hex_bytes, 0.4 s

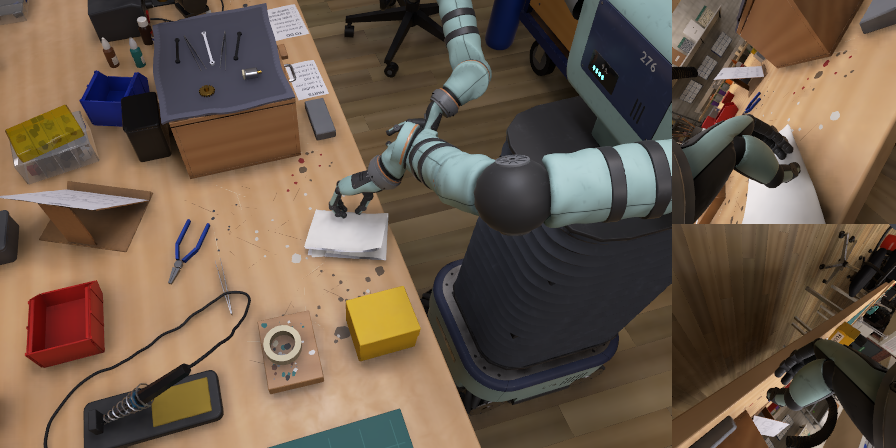R 110 824 783, -95 31 9, 4 37 -93, 15, tips 12 26 105, 18 54 105, 3 53 106. L 21 828 598, -3 100 -8, 100 3 1, 14, tips 13 -27 103, 18 -53 104, 3 -55 105. Camera 1602, -1 83 56, 100 1 0

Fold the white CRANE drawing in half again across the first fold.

800800800800800800CEF80080080080080080080080080080C8098C37F8809801C18800800800800800800800800800
